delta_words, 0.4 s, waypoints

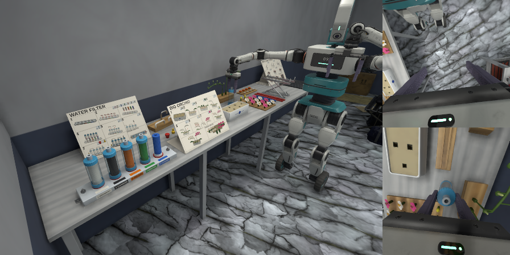R 348 581 1731, 0 100 0, -67 0 74, 56. L 875 330 1186, 0 100 0, 66 0 -75, 128. Base. Camera 1516, -1 48 88, 100 2 0

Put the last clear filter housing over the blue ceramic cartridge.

R right 2 up 57 near 2 tipaway 0 close 10 L right 0
